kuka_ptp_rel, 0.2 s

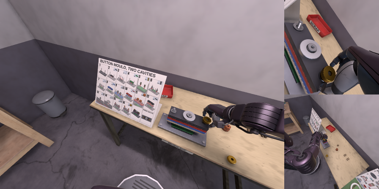R joints 115 53 -125 127 -121 47 -119, 460 -127 153, 0 -1 -100, 90 44 -1, 28, tips 13 12 104, 13 67 106, 5 37 62, -8 34 55, -18 33 50. Torso joints 680. Base. Camera 123 31 562, 63 30 -72, 43 -90 0

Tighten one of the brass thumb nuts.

PTP_REL {A1 0.77, A2 0.96, A3 -1.13, A4 -3.99, A5 14.25, A6 -7.16, A7 -23.90}
GRIP(27.2)
